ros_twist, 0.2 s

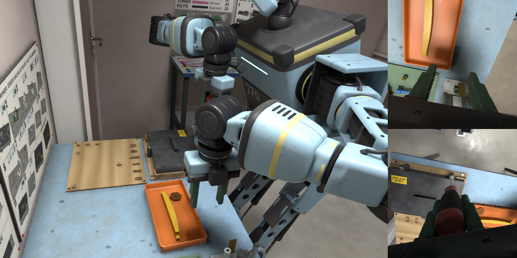R 308 62 1042, 2 1 -100, -39 92 0, 29. L 393 317 958, 0 0 -100, -100 2 0, 51. Base. Camera 599 758 1399, -30 -82 -48, -95 29 9

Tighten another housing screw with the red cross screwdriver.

right_twist: {linear: {x: 0.003, y: -0.007, z: 0.000}, angular: {x: 0.02, y: -0.02, z: -2.26}}
right_gripper: {position: 0.000}
left_twist: {linear: {x: 0.000, y: 0.000, z: 0.000}, angular: {x: 0.00, y: 0.00, z: 0.00}}
left_gripper: {position: 0.051}
cmd_vel: {linear: {x: 0.000, y: 0.000}, angular: {z: 0.00}}
